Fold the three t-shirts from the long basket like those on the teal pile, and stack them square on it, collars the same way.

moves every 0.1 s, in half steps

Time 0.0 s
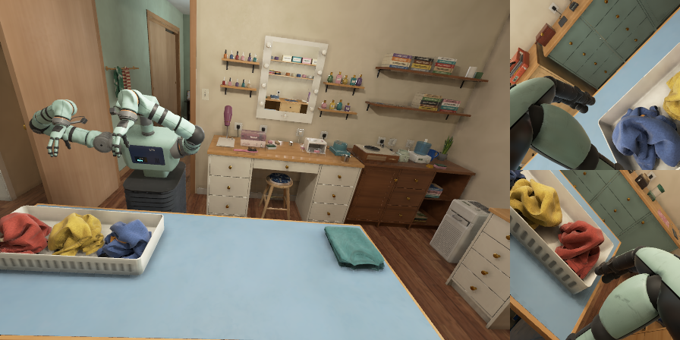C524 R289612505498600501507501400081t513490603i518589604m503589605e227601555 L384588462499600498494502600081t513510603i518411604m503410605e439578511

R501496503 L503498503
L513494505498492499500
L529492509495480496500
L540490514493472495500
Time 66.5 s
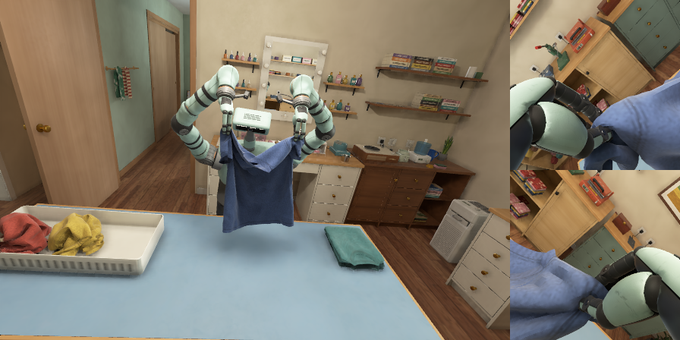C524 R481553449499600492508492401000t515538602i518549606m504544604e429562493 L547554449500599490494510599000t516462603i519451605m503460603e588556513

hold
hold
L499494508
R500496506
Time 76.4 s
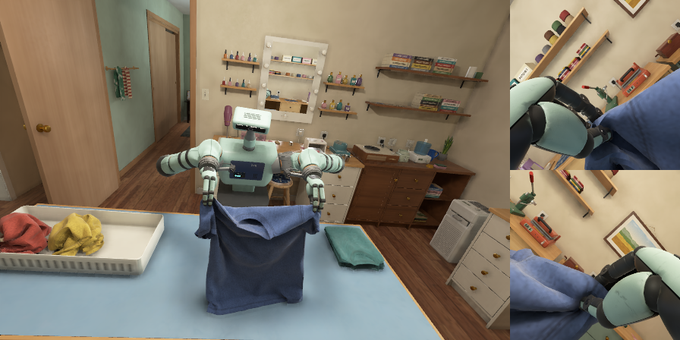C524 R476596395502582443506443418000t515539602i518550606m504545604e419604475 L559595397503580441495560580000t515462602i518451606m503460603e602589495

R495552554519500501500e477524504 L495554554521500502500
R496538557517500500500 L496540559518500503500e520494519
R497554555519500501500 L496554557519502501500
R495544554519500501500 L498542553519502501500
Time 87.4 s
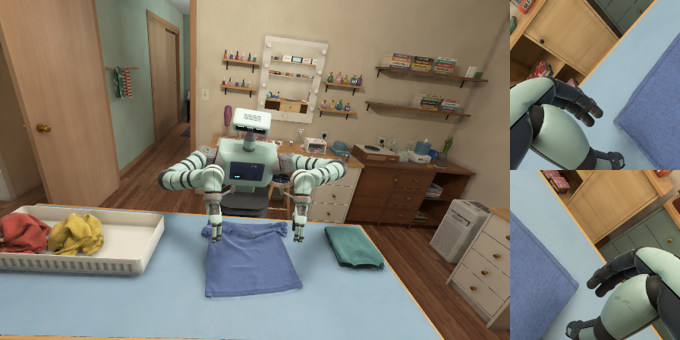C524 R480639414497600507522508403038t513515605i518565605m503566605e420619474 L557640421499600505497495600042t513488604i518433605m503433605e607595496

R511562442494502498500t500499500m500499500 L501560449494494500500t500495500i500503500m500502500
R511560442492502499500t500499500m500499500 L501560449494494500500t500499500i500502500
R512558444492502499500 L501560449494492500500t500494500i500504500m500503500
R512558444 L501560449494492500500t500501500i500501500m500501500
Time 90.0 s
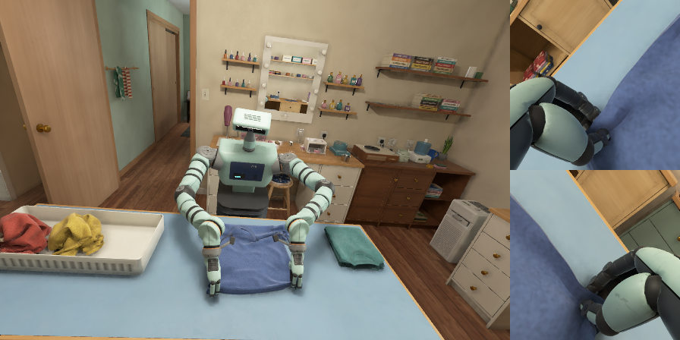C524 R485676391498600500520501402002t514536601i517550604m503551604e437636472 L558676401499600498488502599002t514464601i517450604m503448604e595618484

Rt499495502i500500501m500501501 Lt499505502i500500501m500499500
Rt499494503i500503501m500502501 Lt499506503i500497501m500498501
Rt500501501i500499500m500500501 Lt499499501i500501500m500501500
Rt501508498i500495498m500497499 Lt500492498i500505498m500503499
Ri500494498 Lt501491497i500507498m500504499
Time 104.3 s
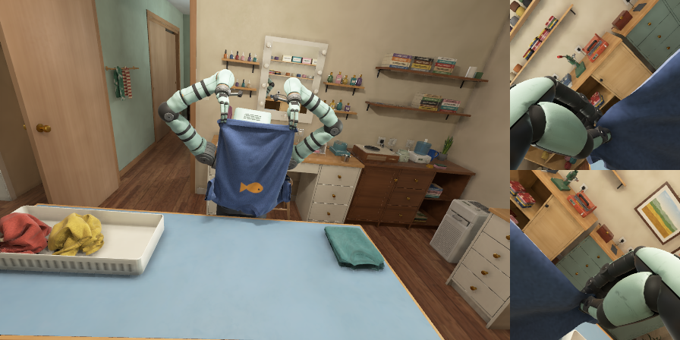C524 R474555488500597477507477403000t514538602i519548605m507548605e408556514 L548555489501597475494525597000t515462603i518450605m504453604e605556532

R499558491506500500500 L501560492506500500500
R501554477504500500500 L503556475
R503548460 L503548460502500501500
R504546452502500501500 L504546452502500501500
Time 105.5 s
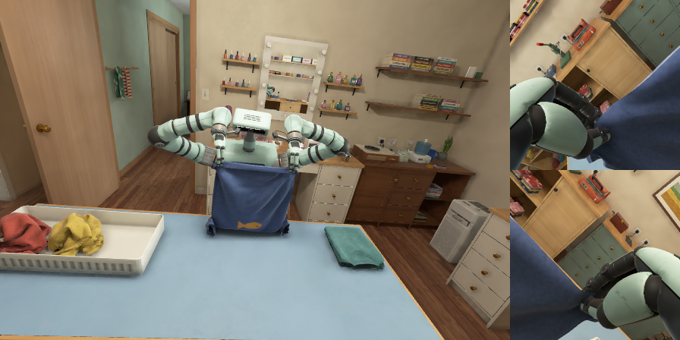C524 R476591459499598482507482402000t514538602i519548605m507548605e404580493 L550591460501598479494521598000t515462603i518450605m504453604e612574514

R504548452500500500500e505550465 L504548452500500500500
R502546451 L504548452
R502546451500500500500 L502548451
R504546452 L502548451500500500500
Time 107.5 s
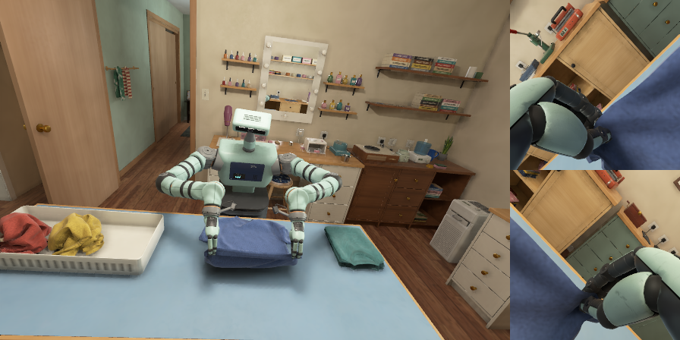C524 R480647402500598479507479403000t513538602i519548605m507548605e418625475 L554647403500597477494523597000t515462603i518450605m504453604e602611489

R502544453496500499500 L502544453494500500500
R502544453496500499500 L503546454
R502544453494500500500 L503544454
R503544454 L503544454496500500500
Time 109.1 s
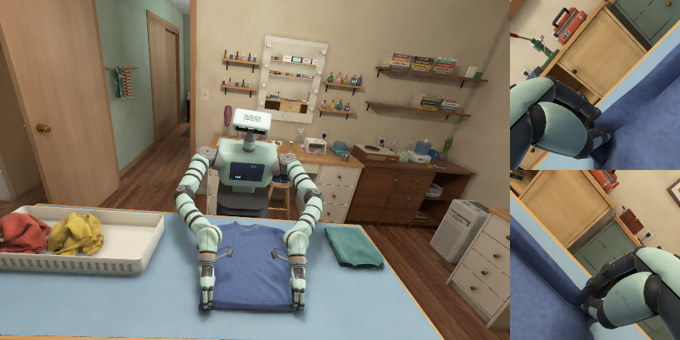C524 R481674375500594466507467406000t513538602i519547605m507548605e436636472 L556673376502593465494535593000t515462603i518450605m504453604e583629481

hold
R499498502 L499498502
L499498502
R501496503
hold
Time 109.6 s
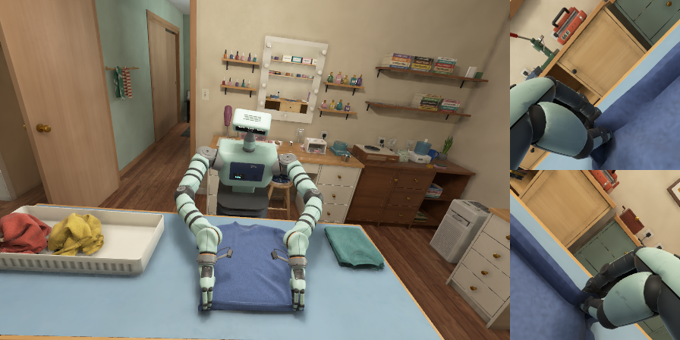C524 R482674375500594466507467406000t513538602i519547605m508548605e437636472 L556674376501593465494535593000t515462603i518450605m504453604e582629480

hold
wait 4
Rt504527483i497479489m497488494 Lt503473483i499523489m500509496
Rt501511495i498490496m497494497 Lt500489494i499512495m500503498
Rt500493501i499501500m497501499 Lt499506501i500501500m500497501
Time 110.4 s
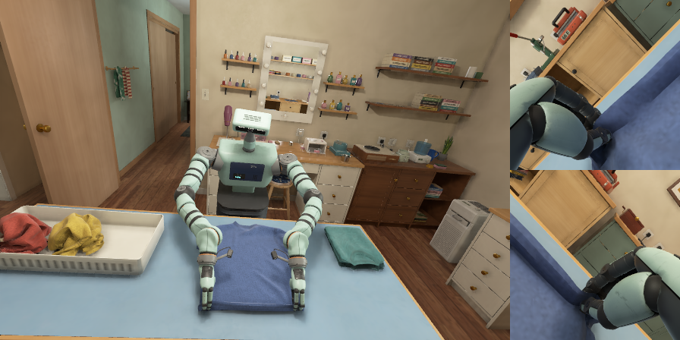C524 R482674374500594466507467406000t512537603i519548605m505548605e437636472 L556674376502593465494535593000t514463603i517451605m503453604e582629480

Rt500489502i499504500m498503500 Lt499510502i501498500m501495501
Rt501488502m498504500 Lt498511502m501495501
Rt501492502m499502501 Lm500498501
Rt500493500i500506500m500506500 Lt499508500i500494500m500495500
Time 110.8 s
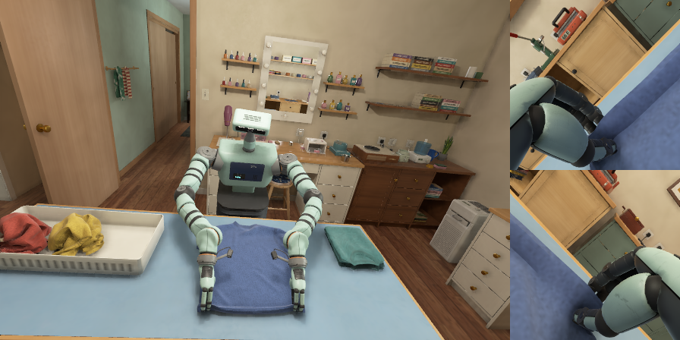C524 R482674374500594466507466406013t513526605i518552605m503552605e437636472 L556674376502593465494536593014t512474605i518448605m504448605e582629480

Rt500495500i500506500m500506500 Li500494500m500494500
Lm500495500
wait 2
Rt500499500 Li500499500m500499500
Rt500494500i500506500m500506500 Lt501506500i500494500m500494500
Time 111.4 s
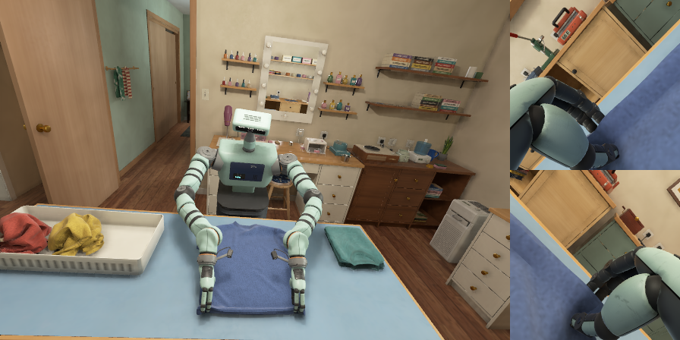C524 R482674374500594466507466406023t513522604i518557605m503558605e437636472 L556674376502593464494536593023t512479604i518443605m504442605e582629480

hold
Rt500495500
Lt500504500
Rt500498500
Rt500498500 Lt500504501
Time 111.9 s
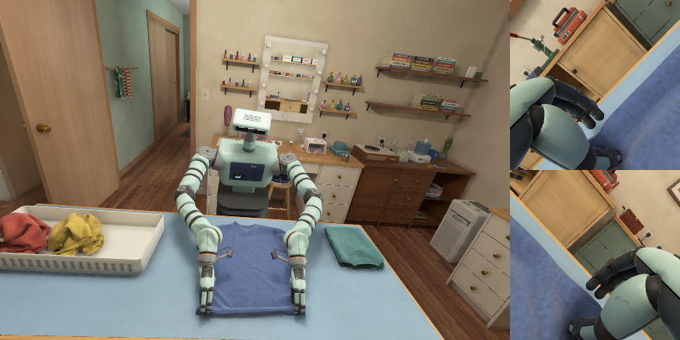C524 R482674374500594466507466406034t513516604i518563605m503563605e437636472 L556674376502593465494536593034t513484604i518437605m504437605e582629480

R499480508t500496500i500502500m500502500 L500480506t500505501i500498501m500498500
R499456513i500501500m500501500e492480499 L500458511m500499500e506478500
R498442516t500495500i500504500m500504500 L500444515t500505500i500496500m500496500
R497440518t500499500i500501500m500501500 L500440517t500499500i500500499m500499500
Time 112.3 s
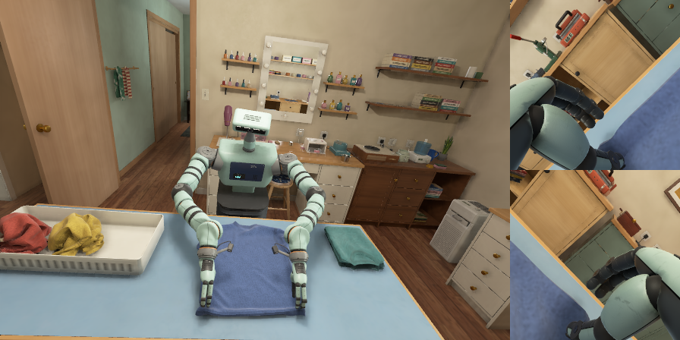C524 R481667376500594466507466406040t513513604i518565605m503565605e434633472 L556666377502593464494536593041t513488605i518435606m504435605e585625481

R498442532504500500500t500498500i500503500m500503500 L499442530504502500500t500501500i500498500m500497500
R495440550511498500500t500499500i500501500m500501500 L499442551509504499500i500499500m500499500
R493440564512496503500i500502500m500502500 L500442565511504500500i500497500m500498500
R492440568512494503500m500501500e460472508 L498440568513504501500i500499500m500499500e537460519
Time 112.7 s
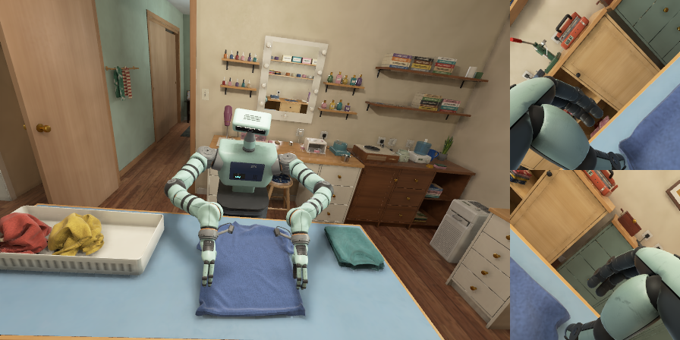C524 R480654386500596471509471405044t512511604i518567605m503568605e426629472 L556654387501595469496531595044t513489605i518433605m504433605e594618484

R492440568513494501500t500499500m500501500 L496438569513504501500t500501500i500499500m500499500
R493440566514496502500 L496440569513504499500
R493442564514496503500t500499500i500501500m500501500 L497442566515504500500i500499500m500499500
R493442566514496503500 L500440565515506500500t500501500
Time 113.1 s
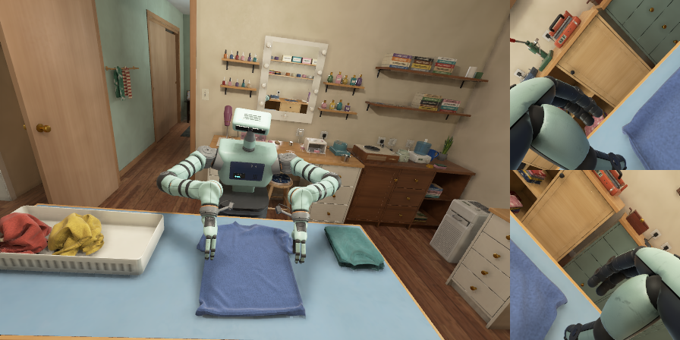C524 R479641401500598480513480403046t512510604i518568605m503569605e418622475 L555642402501597477499523597046t513490605i518432605m504432605e602609489

R493440566514496502500t500499500i500501500 L499440566515506500500m500499500
R495440567514496502500 L496438568515504500500i500499500m500499500
R495440567514496502500i500501500m500501500 L496438568513504501500
R493440566514494502500 L497440566513504501500t500501500i500499500m500499500
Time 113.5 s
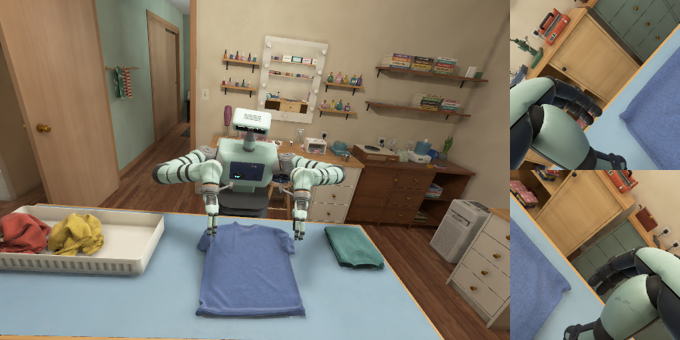C524 R477629416499599489516489402047t512509604i518569605m503569605e413613477 L555629417500599486503514599047t513490605i518431605m504431605e607600495

R493440566514494503500t500499500 L499440566515504500500
R493440566514496503500 L499440566515504500500i500499500m500499500
R493440566514496502500i500501500m500501500 L499440566513504499500
R493440566514496502500 L498440568513504499500t500501500m500499500
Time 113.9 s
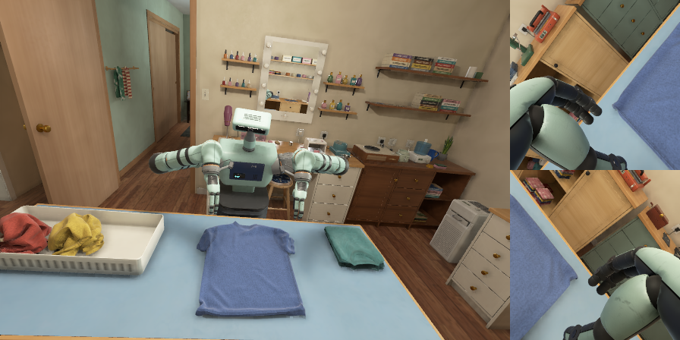C524 R475616430497600498520499402049t512509604i518570605m503570605e409602480 L555617431500600496506504600049t512491605i518430605m503430605e610592500

R493440566514496502500t500499500 L498440568513506499500
R493440566512496503500 L496440568514504502500i500499500
R495440567512496503500i500501500m500501500 L496440568514504502500
R495440567514496502500 L497440566513504499500t500501500m500499500
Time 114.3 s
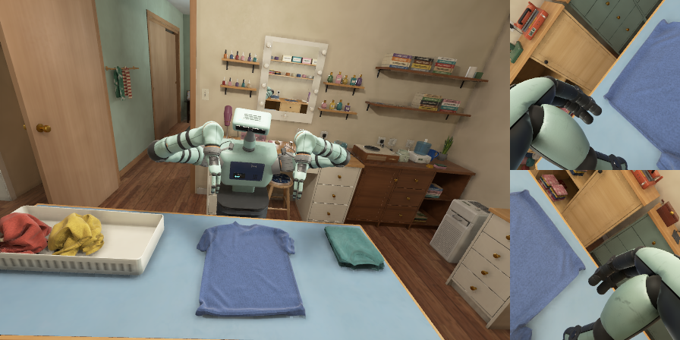C524 R474603445495600507523508403050t512508604i518571605m503571605e407590485 L555604446500600505510495599050t512492605i518429605m503429605e611583506

R493440566514496502500t500499500 L497442566513504499500
R491440565514496502500 L497442566513504499500i500499500
R491440565514494502500i500501500m500501500 L497440566513504499500
R493440566512494503500 L499440566515504500500
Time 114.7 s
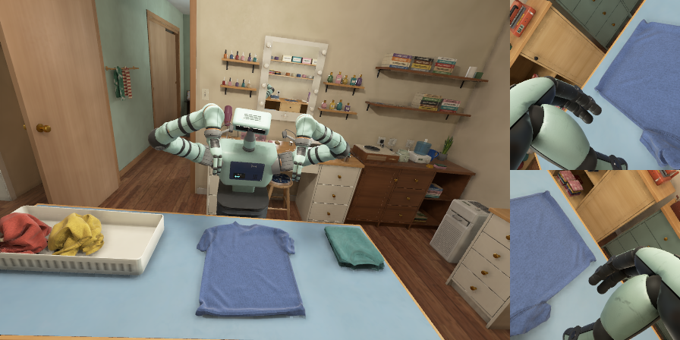C524 R472591460494598516526518405052t512507604i518571605m503572605e406579492 L555592461502599514513485598052t512493605i518428605m503428605e611575512

R494456547508498501500 L498456547511504500500
R498480521 L499480519
L499494502502500501500
R501498498502500501500
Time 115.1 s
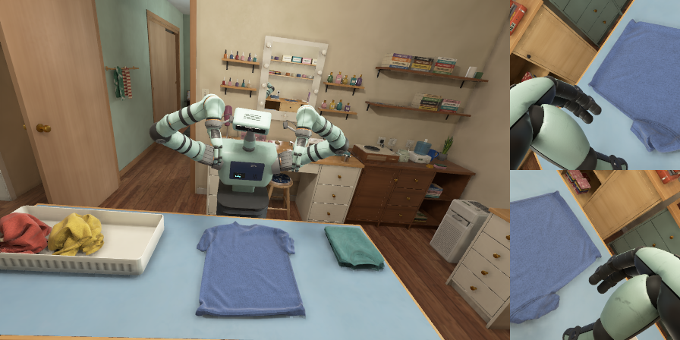C524 R471585466493598520527521406052t512507604i518572605m503572605e406575495 L554587467502598519514481597052t512493605i518428605m503428605e610572515

L499498502
hold
B506500500
B518500500
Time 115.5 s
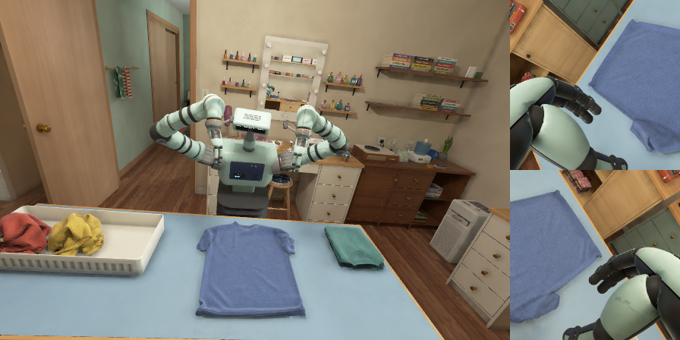C524 R471585466493598520527521406052t512507604i518572605m503572605e406574494 L554587467502598519514481597052t512493605i518428605m503428605e610572514

B530500500
B538500500
B540500500
B533500499
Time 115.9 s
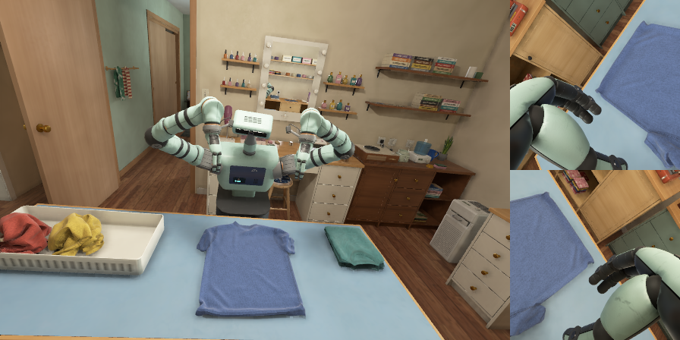C524 R472586448493597521527522406052t512507604i518572605m503572605e407575478 L556588449502598520514480597052t512493605i518428605m503428605e611572498

B520500499
hold
hold
hold
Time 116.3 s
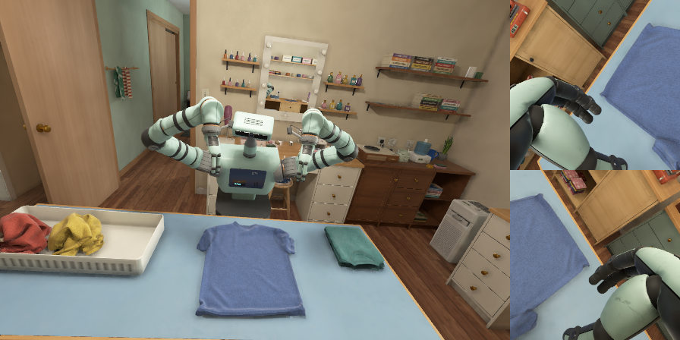C524 R472585445493598520527521406052t512507604i518572605m503572605e407574475 L556586446502598519514481597052t512493605i518428605m503428605e612571494

R500502494
hold
hold
hold
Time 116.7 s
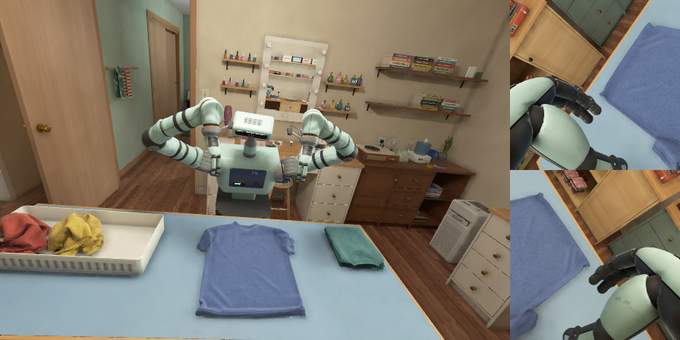C524 R472586443493598521527522406052t512507604i518572605m503572605e407575474 L556587444502598520514480597052t512493605i518428605m503428605e611572493

hold
hold
hold
R529522503499488497500i500499500m500499500 L503522477496512499500i499501500m500501500
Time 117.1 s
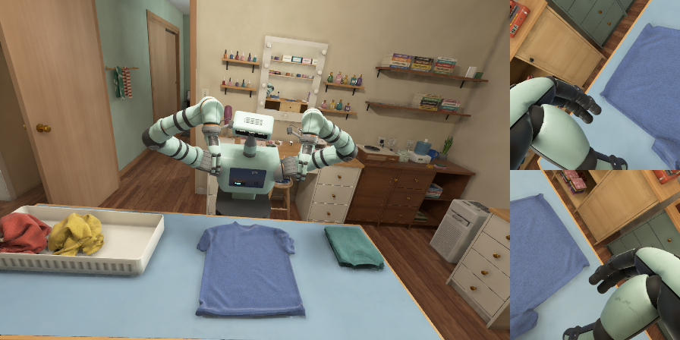C524 R472585445493598520527522406052t512507604i518572605m503572605e407575474 L556587446502598519514481597052t512493605i518428605m503428605e611572493

R556546510497474497500t501501500m501500500 L504546458491526496500t501494500i499505500m500503500
R566556512497470497500m500499500 L504556452488530497500t500500499i500501500m500501500
R566554514498472495500i500498500m500498500 L503556454488530497500t501490499i500507500m500504500
R565552515498472495500t500505500i500496500 L503554456488530497500t500500499i500501500m500501500
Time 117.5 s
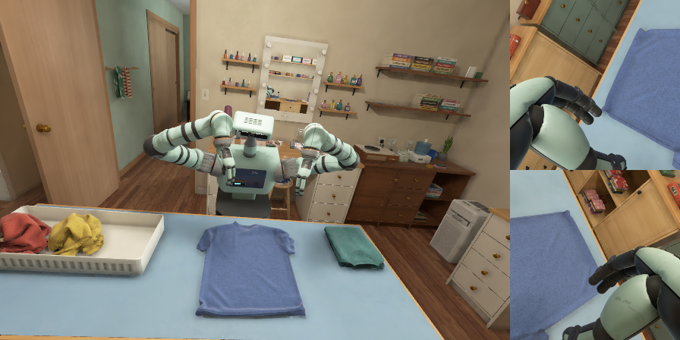C524 R485597446491598517546519413051t513508604i518571605m503571605e412582466 L556599434508599511535487593046t513489604i518431605m503430605e614582487

R565552515498470495500t500502500i500498500m500498500e538552453 L501552455488528497500t499500500i500501500m500502500
R564554513498470495500t500505500i500496500m500498500 L502552453489528496500t499502500
R562554512498470495500t499500500i500499500m500499500 L502554453489530496500i500501500
R564554513498472495500t500499500i500501500m500499500 L503554454488530497500t500495500i500503500m500501500
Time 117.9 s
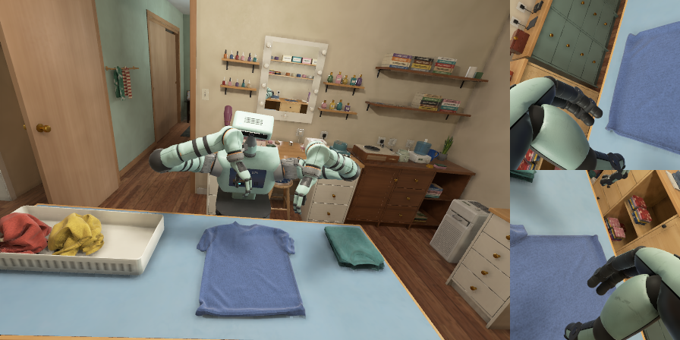C524 R499610448491599513566516426044t513512604i518567605m503569605e420592457 L556611422512599500555493583044t512489604i518433605m504432605e616593483

R563554515496472494500t500499500i500501500m500499500 L503552454488528497500t500498500i500502500m500502500
R563554515495470496500e551570469 L503552456488528497500t501494500i500504500m500503500
R563554515497472497500 L503552456488530497500t500499500i500501500
R564552513498472495500t500505500i500497500m500499500 L502554453488530497500t500497500i500503500
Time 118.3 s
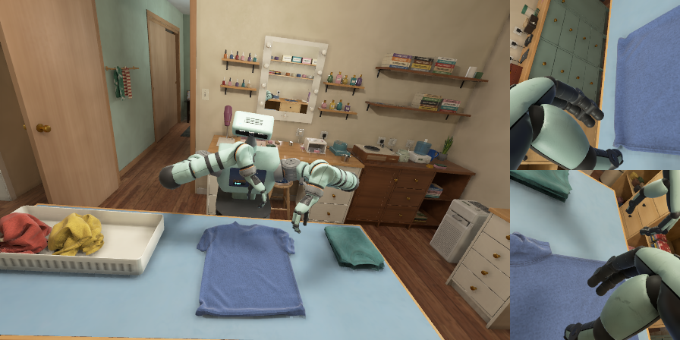C524 R513623450491599508581512442045t513511604i518568605m503568605e432605450 L557623410512599489572499569036t513484604i518436605m504435605e616604479

R564552513498470495500t500502500i500498500m500498500 L502554453489528496500t500501500i500501500m500502500
R561554514496472494500t500506500i500496500m500498500 L501552455489528496500
R561554514496472494500t499500500i500499500m500498500e555578496 L503552456488530497500t500499500m500502500
R562554512498470495500t500499500 L503552456488530497500t500496500i500503500
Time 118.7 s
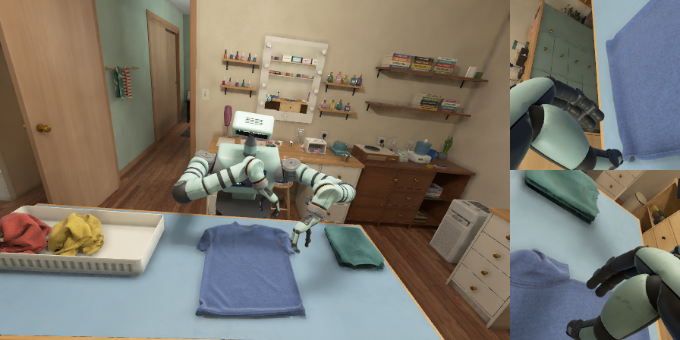C524 R528635452493600505592508462038t513515605i518565605m503566605e444620448 L557636398511597479586502551035t513484604i517437605m504437605e614615475

R563554510498470495500t500499500 L503552454489530496500t500499500i500502500m500502500
R562554512496472494500m500499500 L503552454487528495500t500496499i500504499m500502499
R562554512496472494500 L503552456486528497500t501490498i500507498m500505499
R562554512496472494500t500505500i500497500m500498500 L502552453488530497500t500499500i500502500m500501500
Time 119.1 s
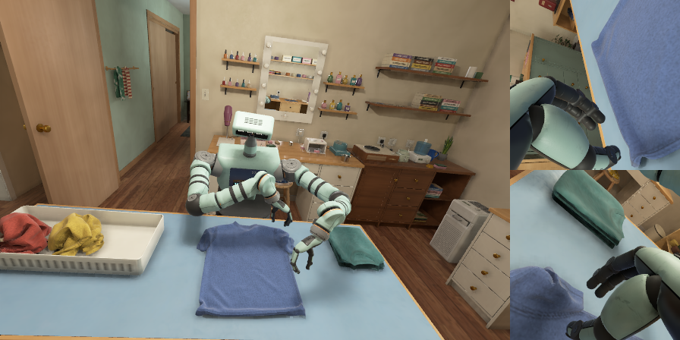C524 R542648454496600502598504483039t512514605i518565605m503565605e457633451 L557648386507595468595503530026t513479604i517442604m504440605e608625471

R561554514496472494500t500502500i500498500e548542519 L502552453489530496500t500494500i500504500m500502500
R559552513498470495500t501506499i500496500m500498500e540518514 L502552453487528495500t500502501i500499501m500500501
R554552511497472497500t500499500i500500501m500499500 L502550458487526495500t500503501i500498501
R532546506497484497500 L501544477493516497500
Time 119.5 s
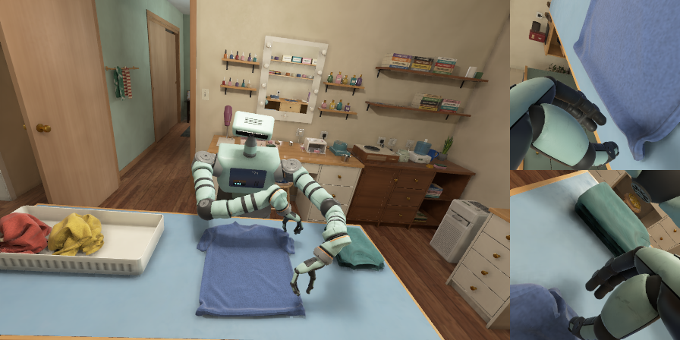C524 R556661455498600499600502506032t513518604i518562605m503563605e467639454 L557660375501592460600502508023t513478604i517443605m504441605e598632466

R507540503i500501500 L498538495i500498500
R497536501 L497534503
R497536501 L498534506498500499500
R497536501 L499536504
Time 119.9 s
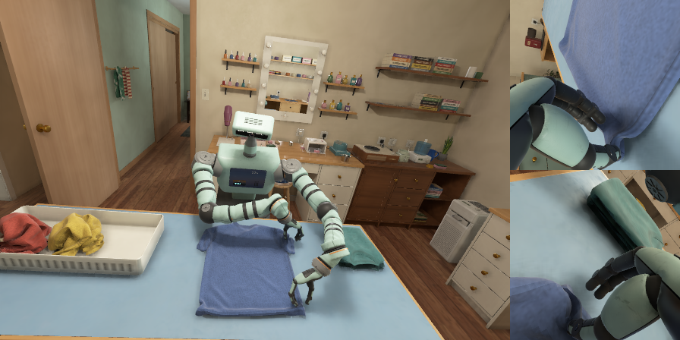C524 R557670455499600499600501508035t513516605i518563605m503563605e467646457 L557669374501591458600502506027t513480605i517441605m504441606e596637466

R497534501 L499534502
R497520501 L499518504
hold
hold
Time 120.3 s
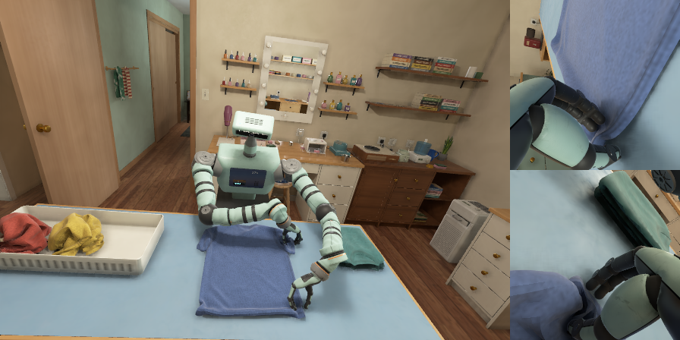C524 R557675455499600499600501507035t512516604i518563605m503563605e467648458 L557674374501591458600502506026t513480605i517442605m504441606e596639466

L499502502
Rt500503500i500497500m500497500 Lt500497500i501501501m500503500
Rt501508499i500495499 Lt500495499i501501500m500502499
Rt502522494i499486497m500493498 Lt501487496i501507498m500505498
Rt504533487i499479493m500489496 Lt500497499i501502499m500502499
